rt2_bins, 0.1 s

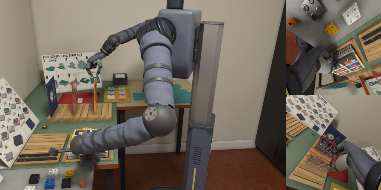R 524 -123 252, 4 3 -100, 91 41 5, 13, tips 15 33 124, 23 61 126, 6 61 125, -10 40 66, -21 39 60. L 323 301 52, 43 -89 -14, 17 -7 98, 0, tips 16 -40 124, 17 -53 125, 6 -45 63, -10 -43 56, -22 -41 51. Base. Camera -174 1056 631, 30 -89 -35, -94 -33 2

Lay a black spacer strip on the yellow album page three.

0 128 128 128 128 128 129 218 128 128 128 128 128 128 128 128 128 128 128 128 128 128 128 128 128 128 128 128 128 255 128 128 128 128 128 128 128 128 128 128 128 128 128 128 128 128 128 128
